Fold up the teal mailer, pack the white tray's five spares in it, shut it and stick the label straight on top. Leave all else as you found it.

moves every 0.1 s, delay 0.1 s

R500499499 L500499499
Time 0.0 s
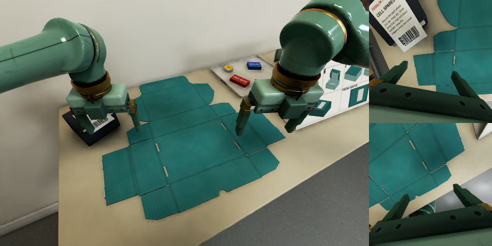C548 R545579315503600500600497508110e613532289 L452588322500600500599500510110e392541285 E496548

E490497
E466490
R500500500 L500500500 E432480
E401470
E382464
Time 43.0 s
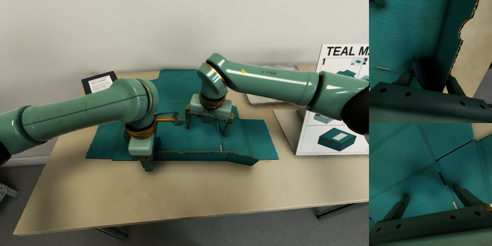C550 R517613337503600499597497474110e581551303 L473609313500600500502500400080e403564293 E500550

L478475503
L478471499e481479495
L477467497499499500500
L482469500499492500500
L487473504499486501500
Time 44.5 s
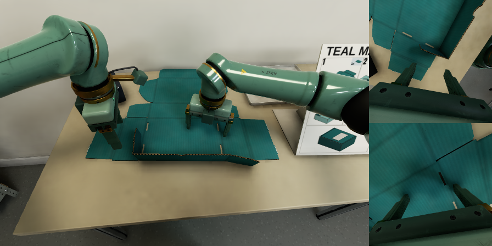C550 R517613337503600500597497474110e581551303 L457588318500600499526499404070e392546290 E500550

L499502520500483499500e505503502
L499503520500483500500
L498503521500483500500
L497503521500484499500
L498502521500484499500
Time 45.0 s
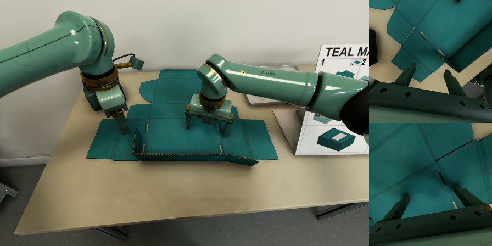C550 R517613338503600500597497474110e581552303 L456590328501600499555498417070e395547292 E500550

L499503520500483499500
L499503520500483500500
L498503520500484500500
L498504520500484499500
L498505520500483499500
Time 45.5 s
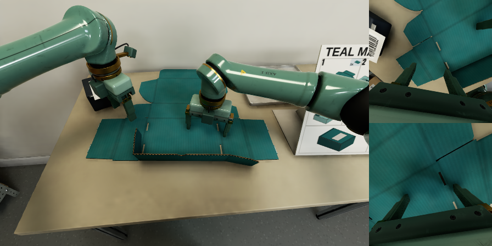C550 R517613338503600499597497474110e581552303 L454591339503600499579497438070e398546295 E500550

L499506519500483500500
L499508519500484500500
L499512520500484499500
L500515520500483499500
L500516519500483499500
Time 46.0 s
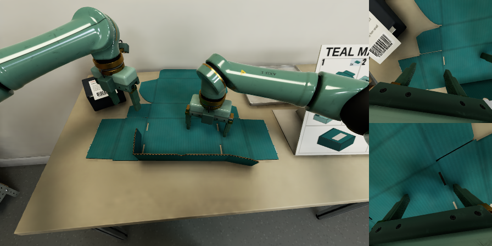C550 R517613338503600499597497474110e581552303 L453595349504600499594496466070e403547297 E500550

L500518518500484499500
L500521518500484499500
L501523516500486499500
L501524512500489499500
L501522507500493499500
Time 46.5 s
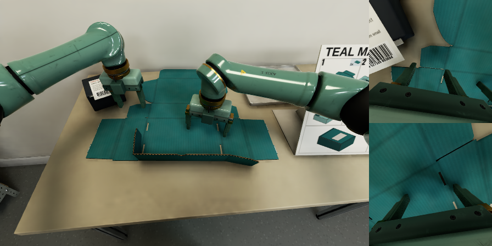C550 R517613338503600499597497474110e581552303 L453605357506600499600494496070e409551299 E500550

L502518503
L501510501
hold
hold
hold
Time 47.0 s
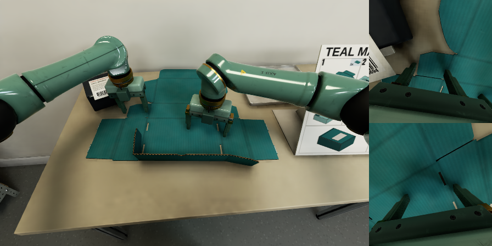C550 R517613338503600499597497474110e581552303 L454613359507600499600493502070e411555300 E500550

L499502501501500501500
L498503501
L498503500500500501500
L500503500
L500503501
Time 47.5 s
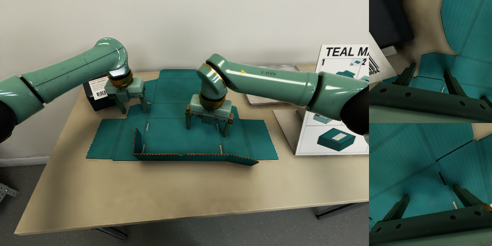C550 R517613338503600499597497474110e581552303 L453614359506600500600494502070e411555299 E500550

L500502501
L500501501
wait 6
L502501501
L504501501
L505501501
L504501501
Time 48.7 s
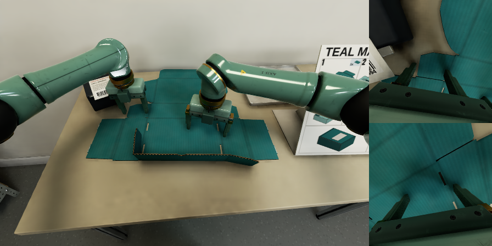C550 R517613338503600500597497474110e581552303 L454614359505600500600495502070e412556300 E500550

hold
L502501500
hold
hold
hold
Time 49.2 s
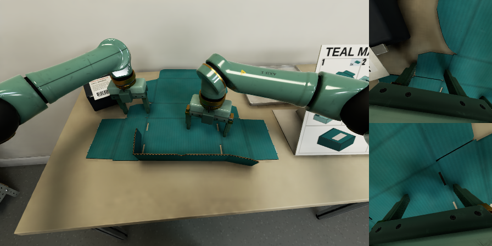C550 R517613338503600499597497474110e581552303 L455614359505600500600495502070e412556300 E500550

L501501501
L502501501
L503501501
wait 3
L503500501
hold
L504498501
L504497501
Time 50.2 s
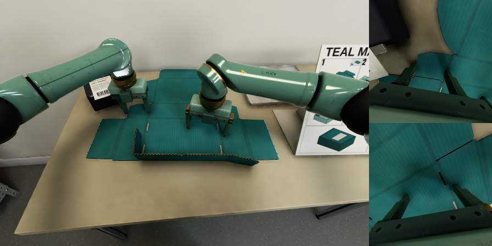C550 R517613338503600499597497474110e581552303 L455614359505600500600495502071e413556300 E500550

L504495501
L505494500
L505493500
L506491500
L508490500
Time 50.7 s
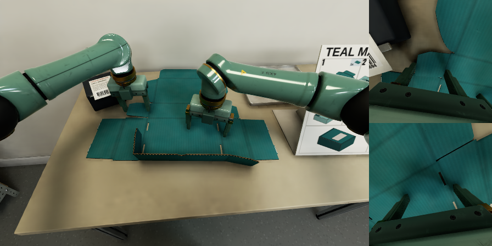C550 R517613338503600499597497474110e581552303 L455611359505600500600495502071e413554300 E500550

L509489500
L510488500
L510488500
L511489500
L511489500
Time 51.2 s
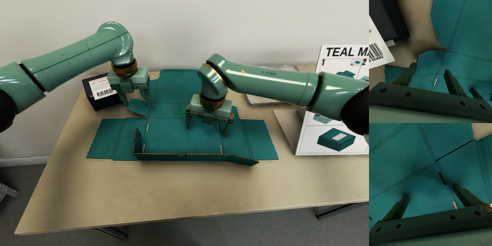C550 R517613338503600500597497474110e581552303 L458604359504600500600496502071e414550301 E500550

L510491501
L508492501
L505493501
L504496501
L503499501
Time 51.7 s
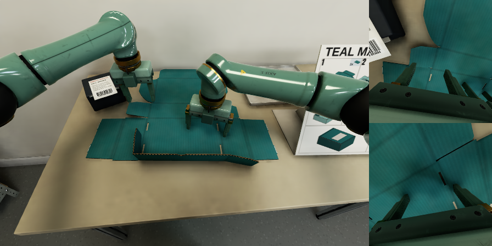C550 R517613338503600500597497474110e581552303 L462599359506600500600494502070e416548302 E500550

hold
hold
L495498501
L489497502
L486503502
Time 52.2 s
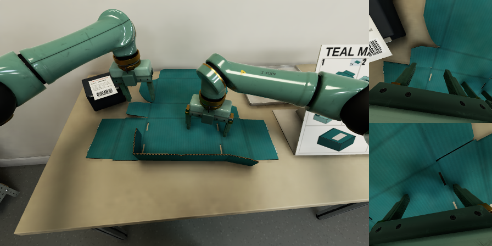C550 R517613338503600499597497474110e581552303 L461598359506600500600494502070e415547302 E500550

L486512501
L487518500
L489521500
L492521500
L495520501
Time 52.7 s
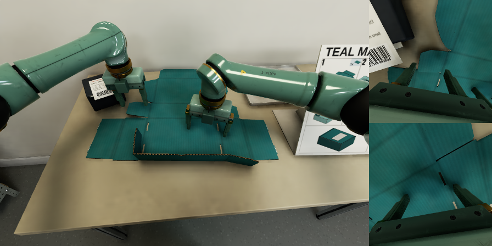C550 R517613338503600499597497474110e581552303 L454606359506600500600494502070e411551300 E500550

L499516501
L502511501
hold
hold
L500501501
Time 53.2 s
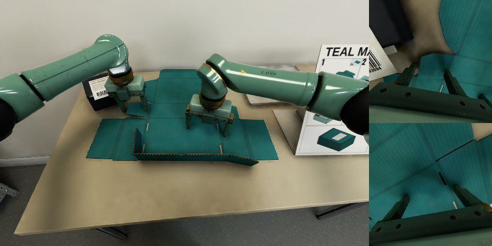C550 R517613338503600499597497474110e581552303 L453612359506600500600494502070e411555300 E500550

L500501501
hold
L503500501
L505500501
L506501500
L506501500
hold
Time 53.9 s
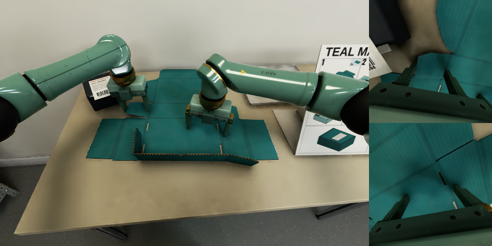C550 R517613338503600499597497474110e581552303 L455612359506600500600494502071e412555300 E500550

L504500501
L503499501
L503498501
L503496500
L504494500
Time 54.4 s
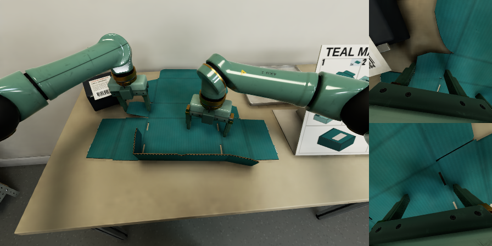C550 R517613338503600499597497474110e581552303 L456611359505600500600495502071e413554300 E500550

L504492501
L505490501
L506488501
L506488501
L507489501
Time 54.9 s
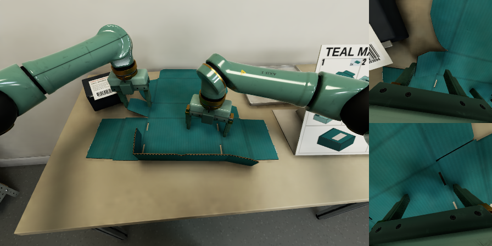C550 R517613338503600499597497474110e581552303 L458605359505600500600495502070e414552301 E500550

L507490501
L505495500
L502499500
hold
hold
L509497501499500499500
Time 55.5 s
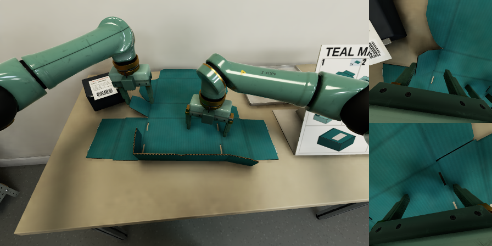C550 R517613338503600499597497474110e581552303 L460602359506600500600494502070e415549302 E500550

L518493502
L522492502
L521494502
L520495501
L518496501
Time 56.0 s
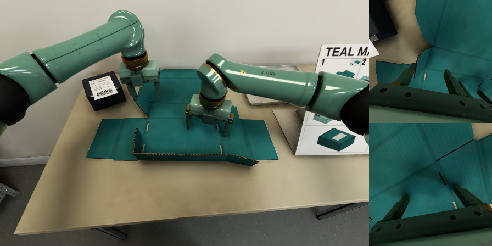C550 R517613338503600500597497474110e581552303 L468599360506600500600494502070e421547304 E500550

L511498501
hold
hold
L503503500500501500460
L507506500
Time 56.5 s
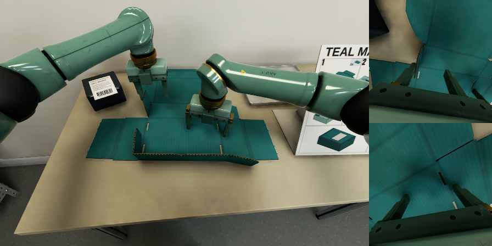C550 R517613338503600499597497474110e581552303 L473598360506600500600494502070e425546305 E500550

L512508501
L516510501
L517512500
L514514500
L512514500
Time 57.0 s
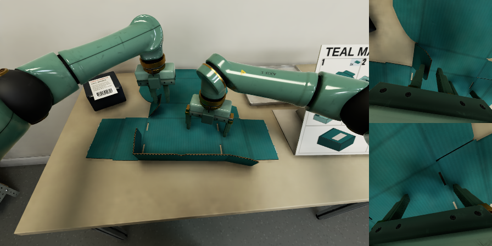C550 R517613338503600499597497474110e581552303 L480603359506600499600494501030e432549306 E500550

L510514501
L507513501
L505512500
L503510500
L502507501
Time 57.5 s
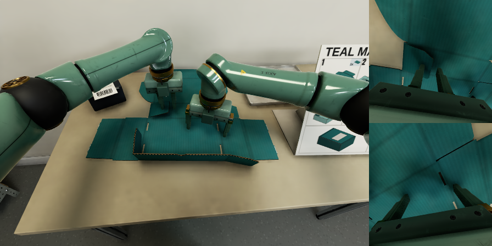C550 R517613338503600499597497474110e581552303 L484609359506600499600494501030e435553305 E500550

L501504501
hold
hold
L498495500
L495488500
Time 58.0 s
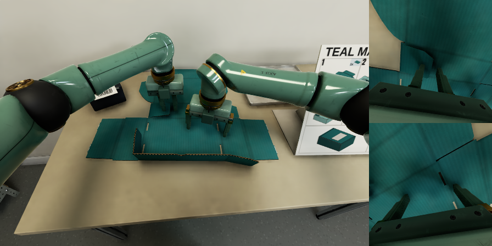C550 R517613338503600499597497474110e581552303 L485611359506600500600494501030e435553305 E500550

L491483501
L488481501
L483482501
L479485501
L477489502
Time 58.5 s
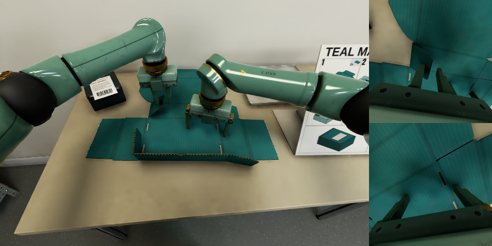C550 R517613338503600500597497474110e581552303 L479602359506600500600494501030e429549305 E500550

L476492501
L479489499
L483483495
L492480490
L499482486
